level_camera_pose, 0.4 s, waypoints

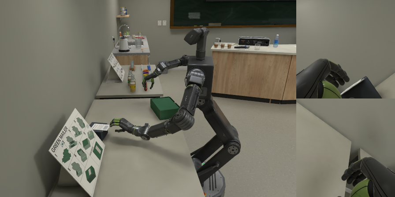R -9 669 1900, -13 99 1, -99 -13 8, 35, tips 15 22 124, 21 71 125, 4 72 125, -12 73 122, -27 74 110. L -224 731 1304, -84 47 28, 45 88 -15, 34, tips 15 -22 124, 21 -72 125, 5 -72 125, -12 -73 122, -27 -75 109. Base. Camera 1610, 0 38 93, 100 1 0
R498667725487599501401487508035t500500500i500500500m500500500r500500500l500500500 L444683576416547528545588485034t500500500i500500500m500500500r500500500l500500500 B500500500

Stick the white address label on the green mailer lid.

R498667725488599501401488508035 L443683575416547528545588485034r500501500
